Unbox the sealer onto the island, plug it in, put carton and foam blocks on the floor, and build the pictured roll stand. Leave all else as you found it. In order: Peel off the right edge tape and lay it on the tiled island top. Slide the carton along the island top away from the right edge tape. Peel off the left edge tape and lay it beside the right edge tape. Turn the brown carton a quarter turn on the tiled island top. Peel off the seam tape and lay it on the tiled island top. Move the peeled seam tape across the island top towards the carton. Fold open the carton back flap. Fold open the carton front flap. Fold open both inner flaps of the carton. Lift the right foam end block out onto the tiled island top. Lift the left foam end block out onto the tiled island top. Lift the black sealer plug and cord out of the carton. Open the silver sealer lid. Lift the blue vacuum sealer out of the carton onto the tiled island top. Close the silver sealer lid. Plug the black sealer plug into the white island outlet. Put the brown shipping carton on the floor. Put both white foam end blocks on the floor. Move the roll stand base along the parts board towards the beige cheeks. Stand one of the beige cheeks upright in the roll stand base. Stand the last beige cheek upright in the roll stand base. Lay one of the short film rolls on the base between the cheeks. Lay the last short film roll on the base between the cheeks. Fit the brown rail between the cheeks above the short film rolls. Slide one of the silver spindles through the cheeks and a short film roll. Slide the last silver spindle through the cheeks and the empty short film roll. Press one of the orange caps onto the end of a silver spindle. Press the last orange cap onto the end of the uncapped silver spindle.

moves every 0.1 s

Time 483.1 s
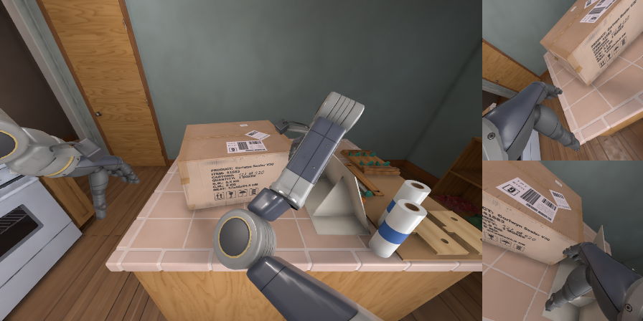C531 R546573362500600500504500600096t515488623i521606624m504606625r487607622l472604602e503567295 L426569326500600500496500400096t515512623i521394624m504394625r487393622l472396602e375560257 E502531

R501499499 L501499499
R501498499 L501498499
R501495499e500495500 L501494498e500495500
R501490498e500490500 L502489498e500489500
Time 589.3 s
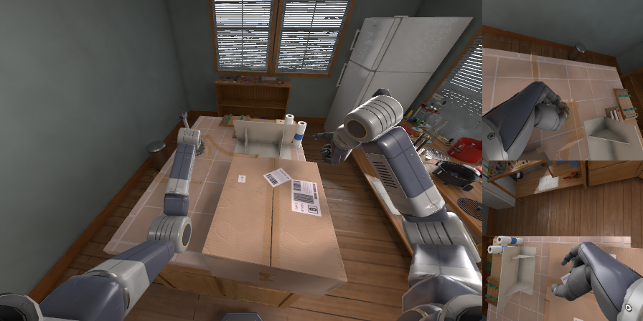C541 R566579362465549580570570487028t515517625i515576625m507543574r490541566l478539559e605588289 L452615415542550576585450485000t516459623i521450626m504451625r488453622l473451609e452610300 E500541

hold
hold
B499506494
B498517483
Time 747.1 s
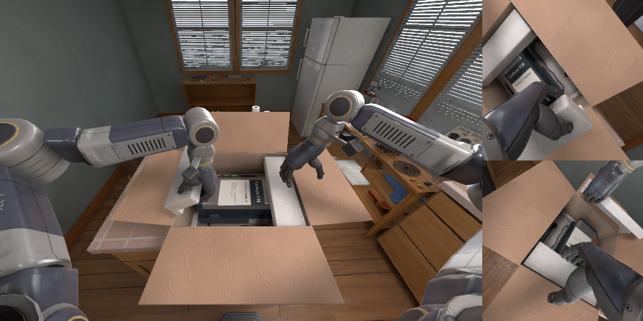C541 R550595337534594500406534500080t515499624i521594626m504594625r488595622l472596606e611550288 L460600327432573500427432500035t515481624i521431625m504431625r487431621l472427609e408542303 E500541

L488479502500499476500
L487482502500500476500
L486484503501500476500
L485487503501500476500
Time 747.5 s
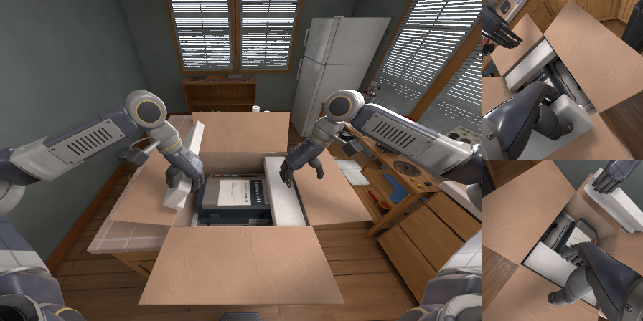C541 R550595337534594500406534500080t515499624i521594626m504594625r488595622l472596606e611550288 L456593328464593500407464500035t516481624i521431625m504431625r487431621l472428609e390551290 E500541

L485489502500500476500
L486490502500500477500
L487491502500500480500
L493495501500500489500e494514489
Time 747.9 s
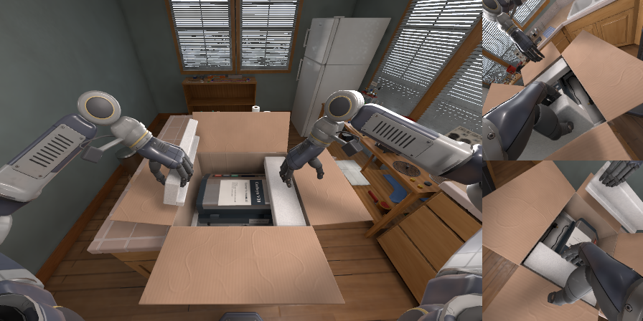C541 R550595337534594500406534500080t515499624i521594626m504594625r488595622l472596606e611550288 L452589330494600500400494500035t516481624i521431625m504431625r487431621l472428609e382566280 E500541

L499499499500500497500
hold
hold
L501499499
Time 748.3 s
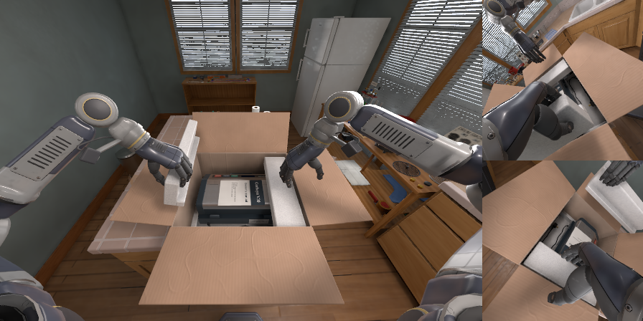C541 R550596337534594500406534500080t515499624i521594626m504594625r488595622l472596606e611550288 L451590330497600500400497500035t516481624i521431625m504431625r487431621l472428609e382567279 E500541

Lt500471491l501501500
R495503496500500497500
R486511493500500491500
R476519489500499484500
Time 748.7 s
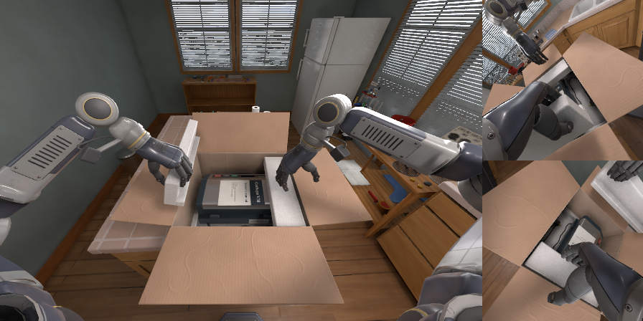C541 R546599336543590500410543500080t515499624i521594626m504594625r488595622l472596606e608549290 L451590330497600500400497500034t516480624i521431625m504431625r487431621l473428609e381567279 E500541

R467527486501499479500
R462531484501500476500
R461532483501500475500
R466532484500500477500e435501534
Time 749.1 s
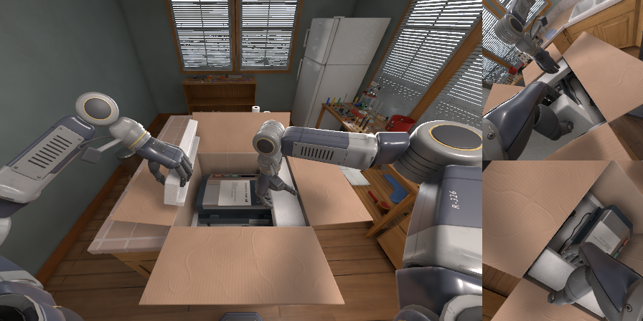C541 R531613329573568500432573499080t515499624i521594626m504594625r488595622l472596606e587545307 L451590330497600500400497500034t516480624i521431625m504431625r487431621l473428609e382567279 E500541

R473534486500500480500e438509526
R481534490501500484500e450516518
R490532493501500488500e462520512
R496531496500500491500e473518507
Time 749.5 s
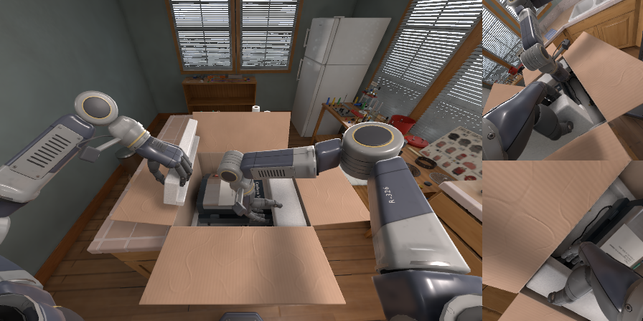C541 R525626326587548500452587500080t515499624i521594626m504594625r488595622l472596606e565551315 L451589330497600500400497500034t516480624i521431625m504431625r487431621l473428609e382566279 E500541

R498531497500499492500
R500530497500499493500
R504527497500500494500
R511520497500500495500
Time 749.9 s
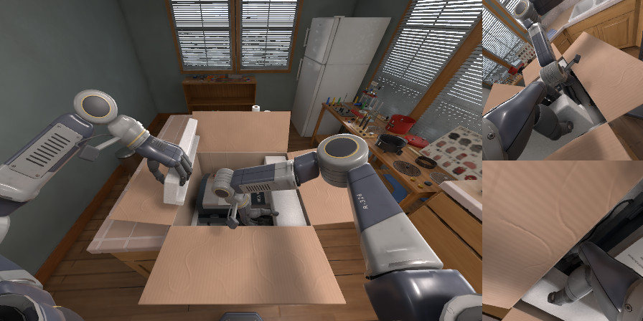C541 R525638325592538500462592500080t515499624i521594626m504594625r488595622l472596606e556559317 L451588330497600500400497500034t516480624i521431625m504431625r487431621l473428609e382566279 E500541

R520509498
R527502499e519496499
R529499499e522492497
R525500498e520495497
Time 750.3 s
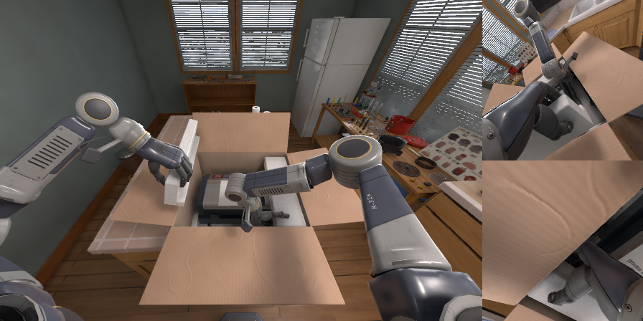C541 R536640325593537500463593500080t515499624i521594626m504594625r488595622l472596606e563558317 L451589330497600500400497500034t516480624i521431625m504431625r487431621l473428609e382566279 E500541

R520499499e517497497 Lt499472492r501504499l499501500
R513498500t500508500i500493500m500492500r500492500l501483503
R506500499t500512500i500490500m500488500r500488500l501480503
Rt500512500i500490500m500488500r500488500l500492502
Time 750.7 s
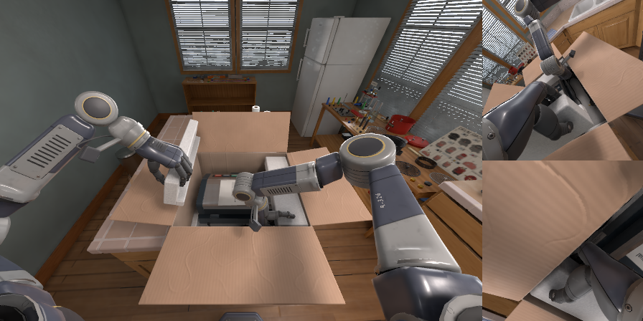C541 R540640325593538501462593499065t515505624i521586626m504585626r488585622l473582609e568557316 L451589330497600500400497500034t515480624i521431625m504431625r488431621l472428609e382566279 E500541

Rt500499500i500490500m500488500r500488500l500503500
Ri500489500m500488500r500488500
Ri500488500m500488500r500488500
Rm500494500r499500500
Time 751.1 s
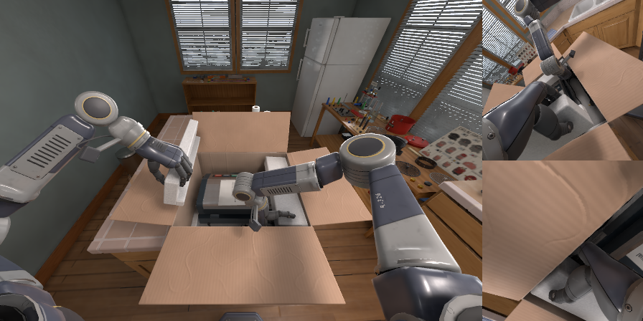C541 R540640325593537500463593499054t515504624i521574626m504572626r488573622l473586609e568557316 L451589330497600500400497500034t515480624i521431625m504431625r488431621l472428609e382566279 E500541

Ri500493500m500499500r500503500
Rt500513500i500495499m500498499r500498499l500498501
Rt501524499i499491497m500495498r500497499l500497501
Rt502532496i499487496m500492497r500496499 Lr500503499l501502500
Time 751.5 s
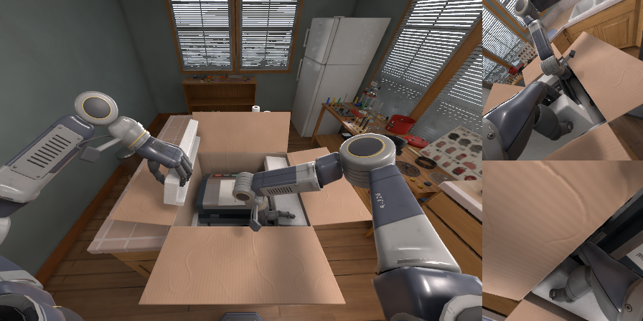C541 R540640325593537500463593500047t515507625i521570625m504570625r487572621l473584610e568557316 L451589330497600500400497500034t515480624i521431625m504431625r488431621l472428609e382566279 E500541

Rr500497500l500499500
Rt502530495i500483495m500488497
Rt502530495i500481495m500487497r500496500
Rr500496499
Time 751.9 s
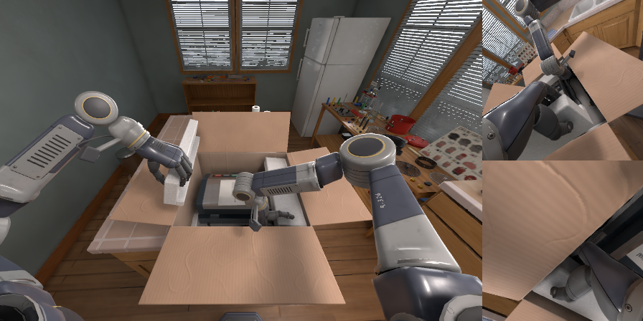C541 R540640325593538500462593499042t515511624i521567625m504568625r487571621l473583610e568557316 L451589330497600500400497500034t515480624i521431625m504431625r487431621l473428609e382566279 E500541

Rr500496499
hold
hold
hold
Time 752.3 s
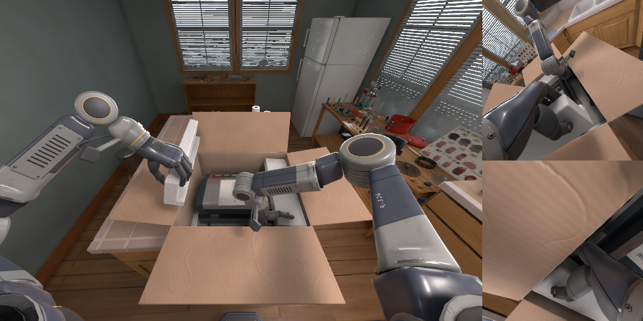C541 R540640325593538500462593499037t515512624i521564625m504565625r487568621l473583610e568557316 L451589330497600500400497500034t515480624i521431625m504431625r487431621l473428609e382566279 E500541

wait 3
Ri499488496r500497500
hold
hold
Rt503530493i499484495m500489497r500497499
Lm500507499l500501500
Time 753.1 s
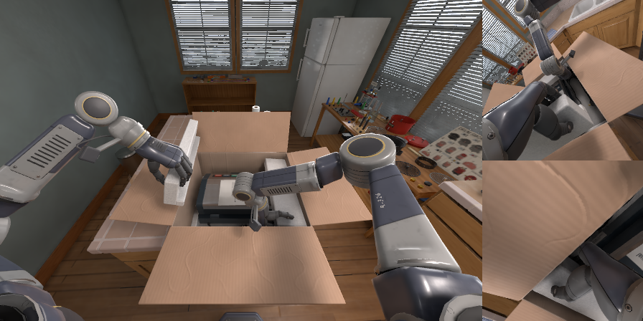C541 R540640325593538500462593499036t514513624i521564625m504565625r487567621l473583610e568557316 L451589330497600500400497500034t515480624i521431625m504431625r487431621l473428609e382566279 E500541

R503500498
hold
hold
R501499499
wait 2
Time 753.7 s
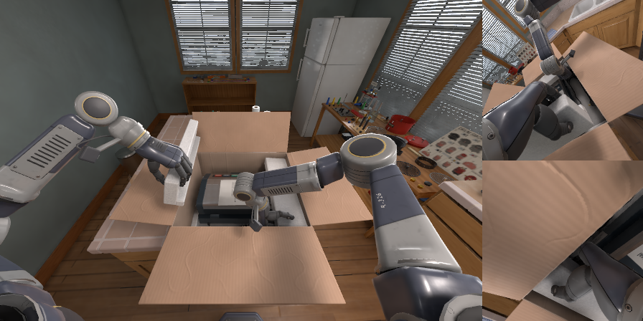C541 R541640325593538500463593499035t515514624i520563625m503564625r487567621l473583610e568557316 L451589330497600500400497500034t515480624i521431625m504431626r487431621l473428609e382566279 E500541

Re502508500
Re508516499
R501499499e506515499
R501493498e503502499
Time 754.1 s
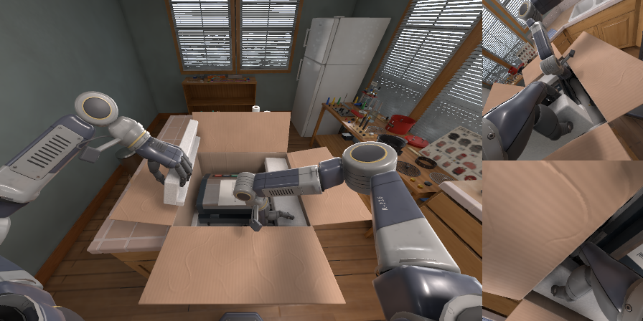C541 R541639325593538500462593499035t515514624i520563625m503564625r487567621l472583610e571562315 L451589330497600500400497500034t515480624i521431625m504431626r487430621l473428609e382566279 E500541

R500484498e500491500
R499475499e502484499
R499469499e503481498
R499466498e502483498
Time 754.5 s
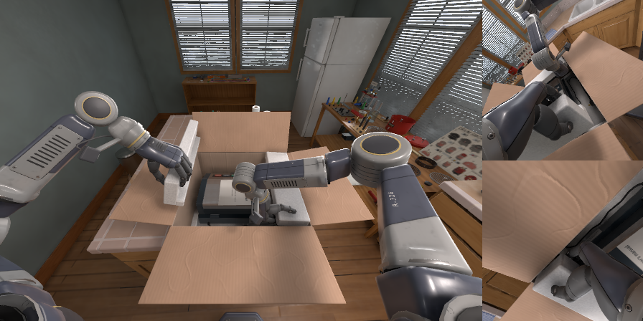C541 R540628325593538501462593499035t515514624i520563625m503564625r487567621l472583610e572556315 L451589330497600500400497500034t515480624i521431625m504431626r487430621l473428609e382567279 E500541

R499465499e503480497
R501466499501500502500e505478495
R502465500500500505500e509470491
R505464501500501512500e523468484
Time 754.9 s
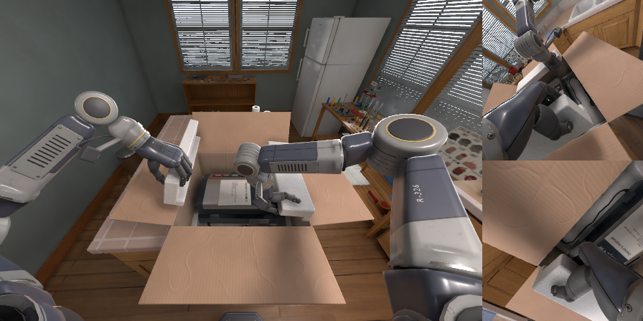C541 R540613325590544501456590499035t515514624i520563625m503564625r487567621l472583610e575545312 L451589330497600500400497500034t515480624i521431625m504431626r487430621l472428609e382566279 E500541

R507464501500501519500 L501499498
R510467501500500523500e548495475
R512472501500500524500e549511475
R513477502500500524500e545518474
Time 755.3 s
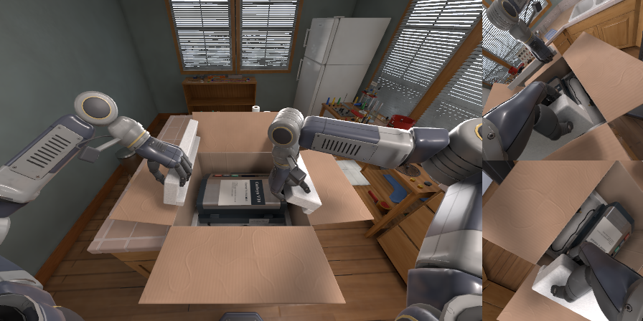C541 R543600327569572501428569499035t515514624i520563625m503564625r487567621l472583610e595541301 L451589330497600500400497500034t515480624i521431625m504431626r487430621l472428609e382567279 E500541

R513479503500501524500e539518473
R513481503500501524500e535519472
R514484502500500524500e531524472
R514487502500500524500e526527473
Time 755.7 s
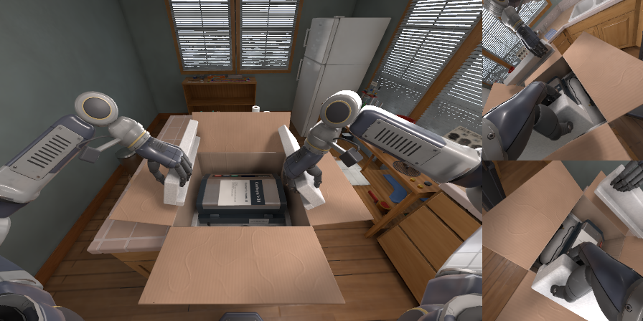C541 R548593328537593500407537500035t516514624i520563625m503564625r487566621l472583610e611550288 L451589330497600500400497500034t515480624i521431625m504431626r487430621l472428609e382567279 E500541

R515489502500500524500t500530493i500485496m501490497
R515490502500500523500
R513491502500500520500
R508495501500500512500t500528493i499486495
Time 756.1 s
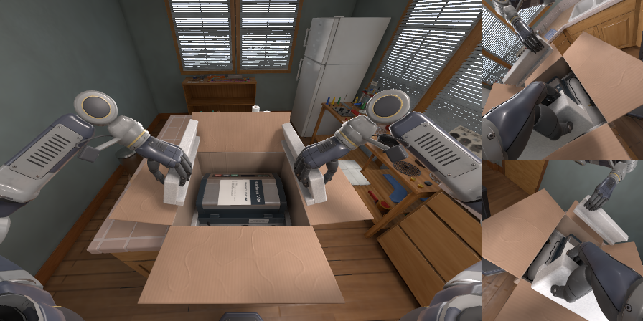C541 R552589330505600500400505500034t515514624i521563626m504564626r487567621l472583610e619564277 L451589330497600500400497500034t515480624i521431625m504431626r487430621l472428609e381566279 E500541

R502498500500500504500t500527495i499487496m501491497
Rt500525495
Ri500488496
Rt499524496m500492497
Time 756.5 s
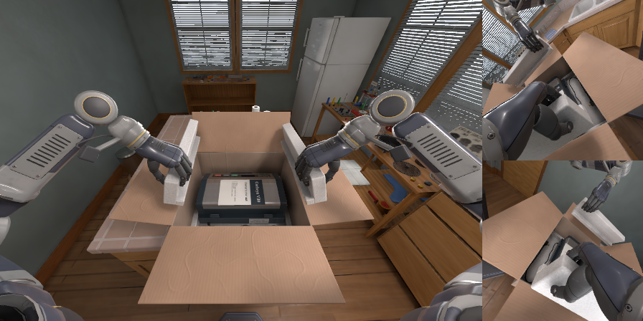C541 R552589330503600500400503500035t515513624i521563625m504564626r487567621l472583610e619566277 L451589330497600500400497500034t515480624i521431625m504431626r487430621l472428609e382566279 E500541

Ri500489497r500498500
R500500498t499525495
R499500498t500527494i499488496m501491496
R499500498r501497499
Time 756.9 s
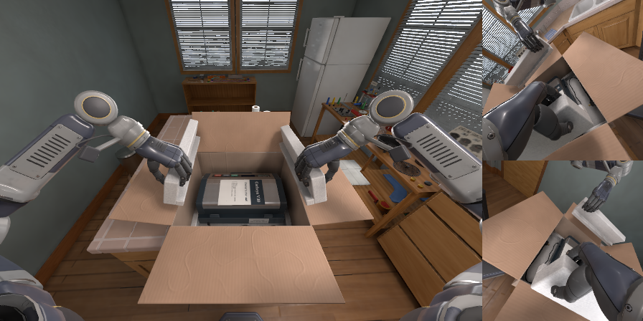C541 R552589330504600500400504500035t515513624i521563625m504564626r487567621l472583610e619566277 L451589330497600500400497500034t515480624i521431625m504431626r487430621l472428609e382566279 E500541

Rt501529494i499487496r501496499 Lm500508497r501503500
Rt501530493m500490496
Ri500486495
R502497498500500501500t501530493 L501498498501500499500
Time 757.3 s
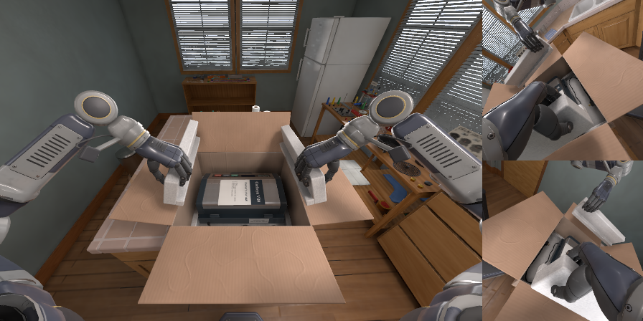C541 R552589330504600500400504500034t515513624i521562625m504564626r488566621l472583610e619566277 L451589330497600500400497500034t515480624i521431625m504431625r488431622l472428609e382566279 E500541

R506494498501500502500 L503496498501500497500
R512490497502500503500e504499492 L506494497501500494500
R516485496502500505500e506498488 L508491497502500491500
R519482496501500506500t501529494i499488496 L510490496502500490500
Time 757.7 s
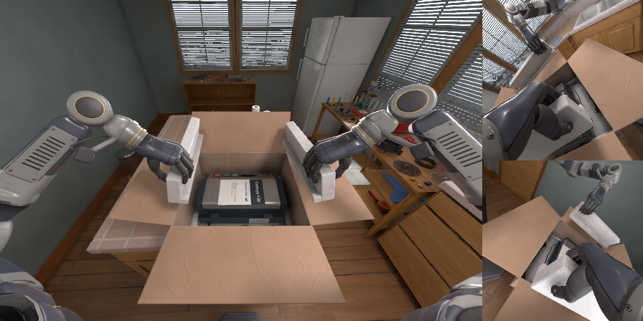C541 R558583329497600502400497500034t515514624i521562625m504564626r488566621l472583610e621565273 L454585329507600502400507500034t515480624i521431625m504431625r488431622l472428609e381569278 E500541

R521481496501500506500 L510489496502501490500e501509499
R521481496502500506500t501528494m500491497 L510489497502501489500e500509497
R520482496502500506500 L510490497502500489500
R517485496502500505500t500527495 L508491497501500490500
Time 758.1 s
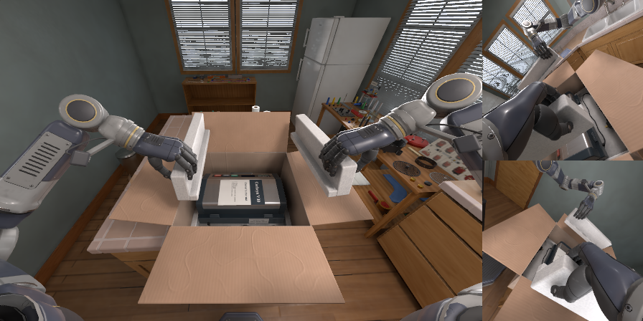C541 R566576328488599504401488500034t515513624i521562625m504564626r488566621l472583610e623566268 L460581329524597504403523501034t515480624i521431625m504431625r488431622l472428609e381574277 E500541

R513488497501500504500t500526495i499489497 L506493497501501493500
R508491498501500503500 L504495498501501495500
Rt500525495 L502497498
R500499498500500500500
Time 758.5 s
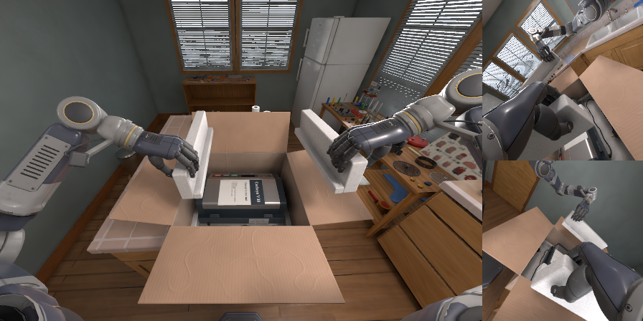C541 R569573328484599505401484500035t515513624i521563626m504564626r488566621l472583610e623567267 L461580328530595504404530503034t515480624i521431625m504431625r488431622l472428609e382577277 E500541

hold
hold
hold
hold
B500503500
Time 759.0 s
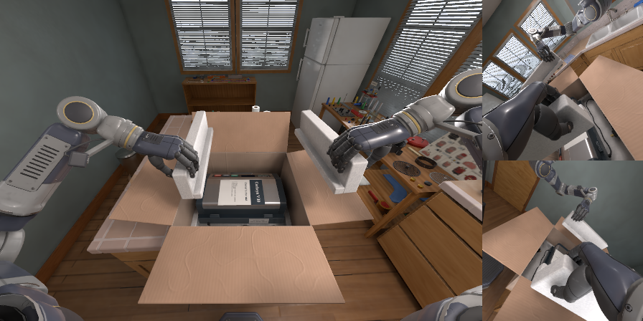C541 R569573327484599505401484500035t515513624i521563626m504564626r488566621l472583610e623566267 L461580328529595504404529502034t515480624i521431625m504431625r488431622l472428609e382577277 E500541

R500499499 B499509501
B499516501
B498523501
B497530501
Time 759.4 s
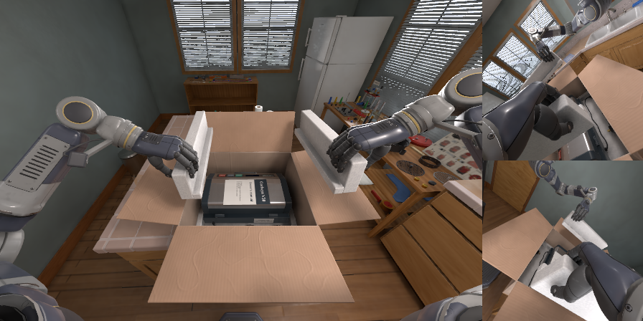C541 R569573327484599505401484500035t515513624i521563626m504564626r488566621l472583610e623566267 L461580328529596504404529502034t515480624i521431625m504431625r488431622l472428609e382577277 E500541

B497536502
B497541503
B496546503
B495550503
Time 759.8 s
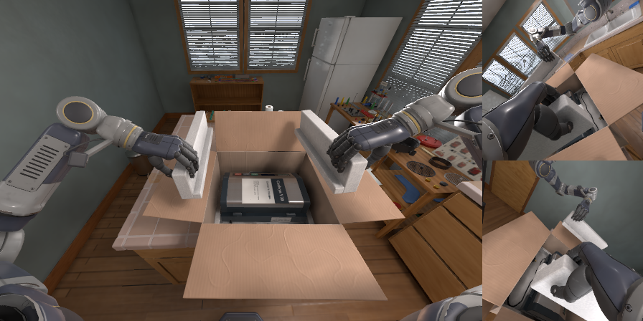C541 R569573327484599505401484500035t515513624i521563626m504564626r488566621l472583610e623566267 L461580328529596504404529502034t515480624i521431625m504431625r488431622l472428609e381577277 E500541

B495554503
B495558503
Li500514497r500504499l502502499 B495562503
B494564504
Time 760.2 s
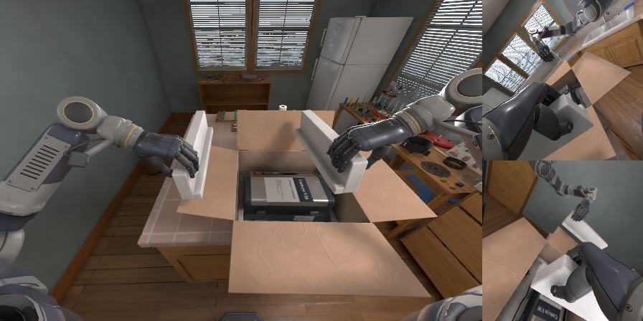C541 R569573327484599505401484500035t515513624i521563626m504564626r488566621l472583610e622566267 L461580328529596504404529503034t515480624i521431625m504431625r488431622l473428609e381577277 E500541

B494565504
B494566504
Ll500501500 B494566503
B494565503
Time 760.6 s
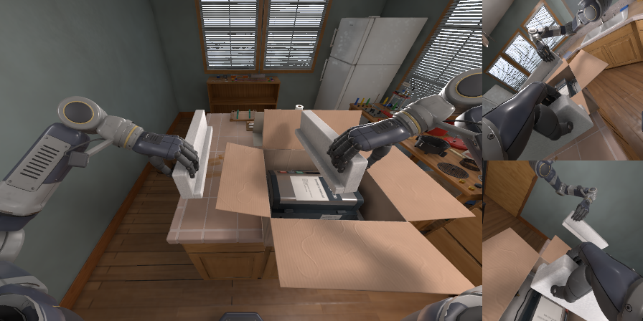C541 R569573327484599505401484500035t515513624i521563626m504564626r488566621l472583610e627566267 L461580328529595504404529502034t515480624i521431625m504431625r488431622l473428609e386577277 E500541

B495563504
Rt499525495 B495561504
B495559503
B495556503
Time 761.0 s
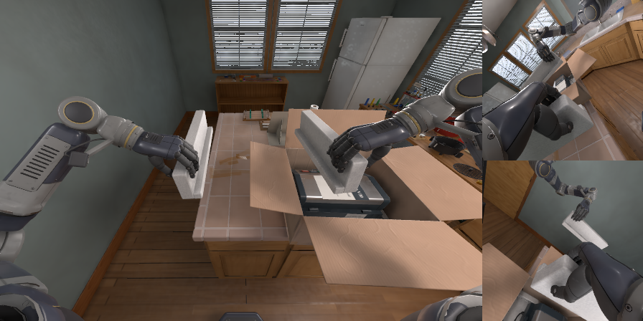C541 R569573328484599505401484500035t515513624i521563626m504564626r488566621l472583610e624566267 L461580328530595504404529502034t515480624i521431625m504431625r488431622l473428609e382577277 E500541

B495552503
B495547503
B496542502
B497536502
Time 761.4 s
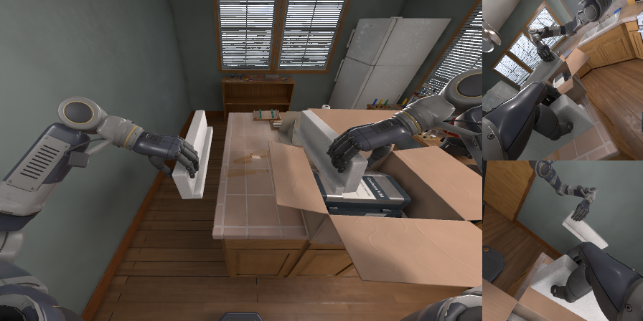C541 R569573328485599505401485500035t515513624i521563626m504564626r488566621l472583610e626566267 L462580328530595504405530502034t515480624i521431625m504431625r488431622l473428609e385577277 E500541

B498530502
B498524501
B498518501
B499511501
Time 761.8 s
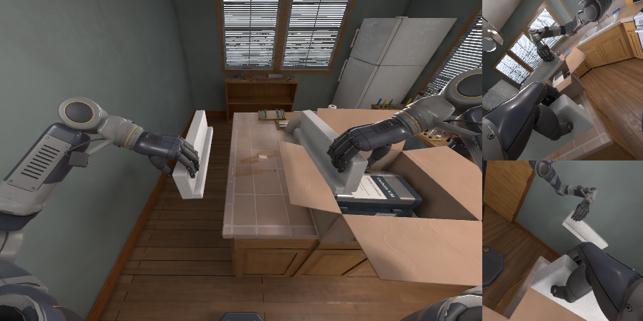C541 R570573328485599505401485500035t515513624i521563626m504564626r488566621l472583610e625566267 L462580328530595504405530502034t515480624i521431625m504431625r488431622l473428609e384577277 E500541

hold
hold
hold
hold
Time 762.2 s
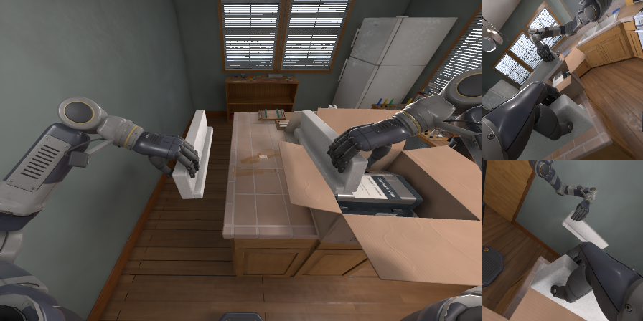C541 R569573328484599505401484500035t515513624i521563626m504564626r488566621l472583610e623566267 L461580328529596504404529503034t515480624i521431625m504431625r488431622l473428609e382577277 E500541

hold
hold
L508508500
Rt498525495r499498499 L522517501500501500500
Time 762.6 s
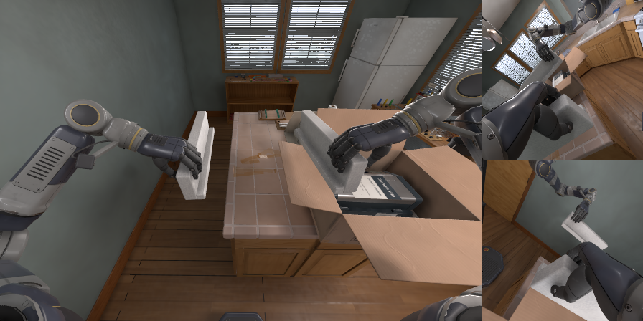C541 R569573328484599505401484500035t515513624i521563626m504564626r488566621l472583610e623566267 L463581329529596504404529502034t515480624i521431625m504431625r488431622l473428609e383578278 E500541

L534525503e511509515
L542530505500501501500e514510518
L544532505e518511521
L544533504500501500500e520512521
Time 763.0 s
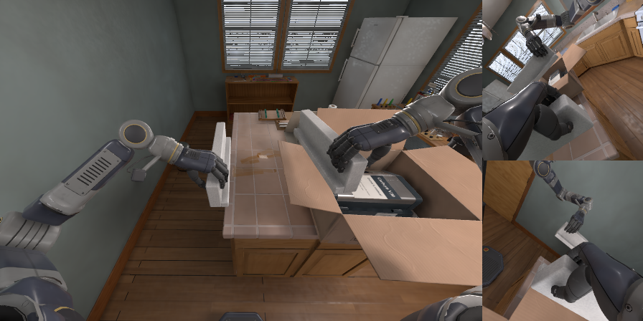C541 R569573328484599505401484500035t514513624i521563626m504564626r487567621l472583610e623566267 L482596331528596502404528504034t515480624i521431625m504431625r488431622l473428609e388582285 E500541

L543533503501502500500t500472492m501508497l499501500e522512521
L542533504e524512521
L542535504501501500500e526513520
L541536504500501500500e527514518
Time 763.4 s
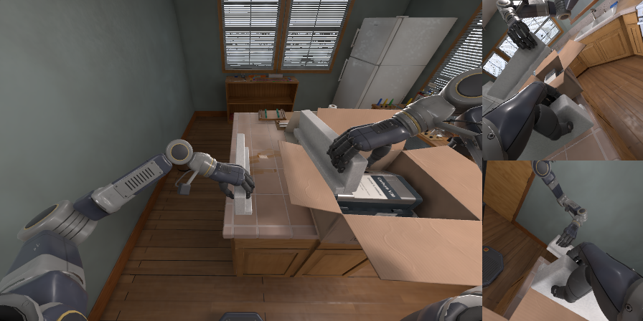C541 R569573327484599505401484500035t514513624i521563626m504564626r487567621l472583610e623566267 L500610333528596502404528506034t515480624i521431625m504431625r488431622l472428609e399588294 E500541

L536540504l500502500e525516513
L529546503e523520507
L521550501501500500500e520523501
L514552500e517525496
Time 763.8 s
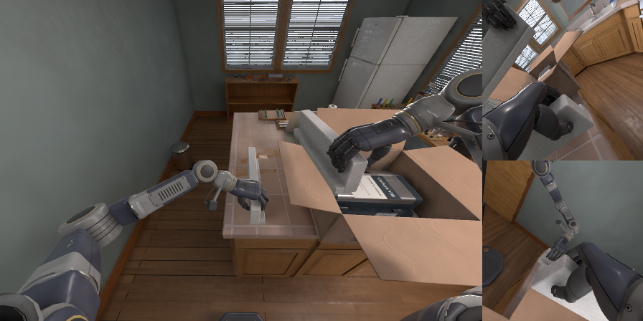C541 R569573327484599505401484500035t514513624i521563626m504564626r487567621l472583610e623566267 L514633334527596501404527507034t515480624i521431625m504431625r488431622l472429609e409596298 E500541

L510553499e516526493
L509553499e516525492
L509553499e518523492
L507549499i499514496l501502500e518521493
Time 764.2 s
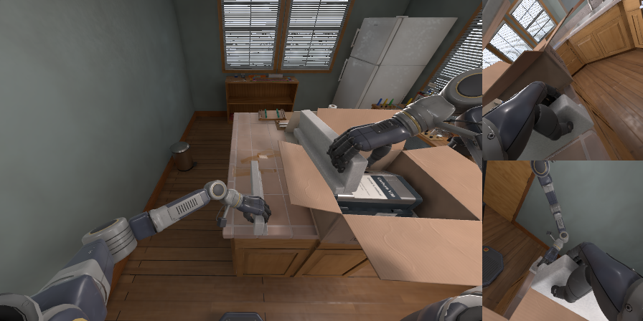C541 R569573327484599505401484500035t514513624i521563626m504564626r487567621l472583610e623566267 L519657335527596501404527507034t516480624i521431625m504431625r488431622l472429609e416607294 E500541

L504536498e513515494
L500523498
L498515499
L499512499500500500500t500479495i500510497m500506498r500502500l501501500
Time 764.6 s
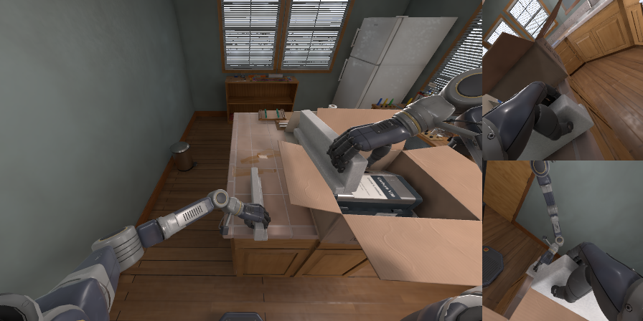C541 R569573327484599505401484500035t514513624i521563626m504564626r487567621l472583610e623566267 L519668334527596501404527507034t516480624i521431625m504432625r488431622l472429609e420612292 E500541

L499507499t500493499i500504499m500502499r500501500
Lt500501500i500499500m500499500r500499500l500499500
Lt500501500i500498500m500498500r500498500l499498500
L499499499t500501499i500497500m500497500r500496500l499496500
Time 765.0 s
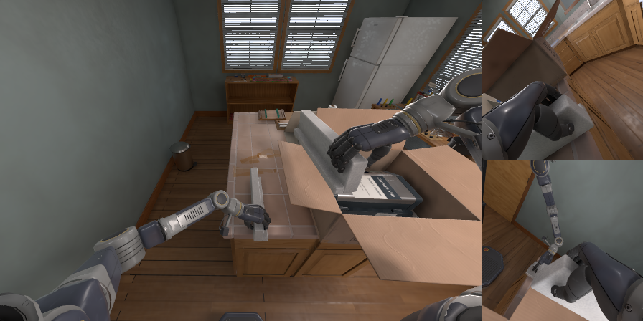C541 R569573327484599505401484500035t514513624i521563626m504564626r487567621l472583610e623566267 L519669335527596501404527507040t516484625i521428625m504429625r488429622l472427609e421613291 E500541

Lt500502499i500496500m500496500r500495500l500495500
Lt499509500i500487500m500487500r500487500l500487500
Lt499515500i500483500m500483500r500484500l500484499
Lt500510500i500488500r500487499l500488499
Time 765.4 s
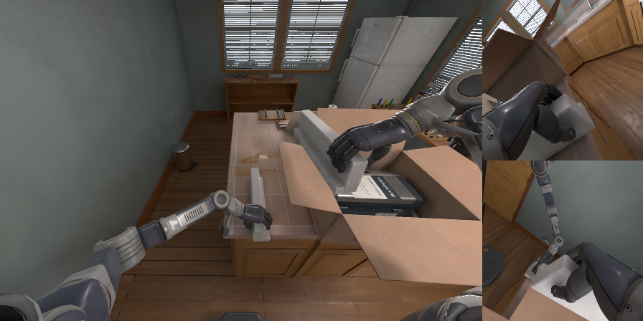C541 R569573327484599505401484500035t514513624i521563626m504564626r487567621l472583610e623566267 L519669335527596501404527507062t515493624i521416626m504417625r488417622l472414609e421613291 E500541

Lt500503500
hold
hold
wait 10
R498499499t499524496i500490497m501490496r501498500
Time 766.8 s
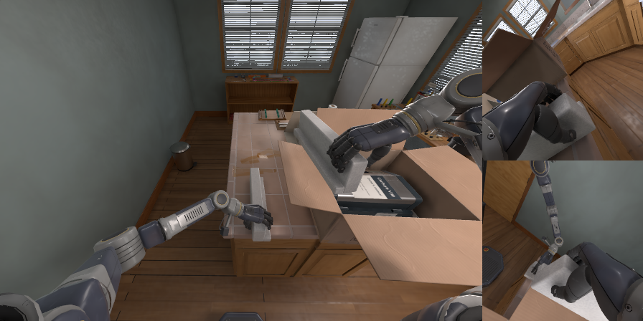C541 R569573327484599505401484500035t514513624i521563626m504564626r487567621l472583610e623566267 L519669335527596501404527507070t515496624i521411625m504411625r488410621l472409608e421613291 E500541

hold
hold
R498498498t499526495i500489497r500496499 L499490499
Rt500527495 L499479499
